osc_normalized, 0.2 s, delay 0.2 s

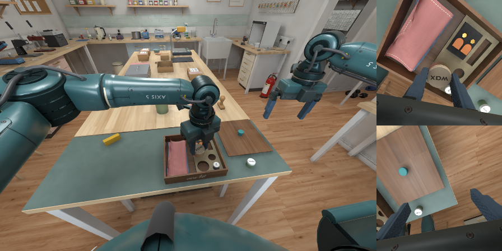R 425 -401 165, 0 -1 -100, -19 -98 1, 110. L 389 -93 87, 1 0 -100, 35 -94 0, 40. Base. Camera 113 -13 437, 75 -12 -66, -16 -99 0

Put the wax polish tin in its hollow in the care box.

[0.000, 0.000, 0.000, 0.000, 0.000, 0.000, -1.00, -0.012, -0.005, -0.078, 0.005, -0.010, 0.014, 0.45, 0.000, 0.000, 0.000]
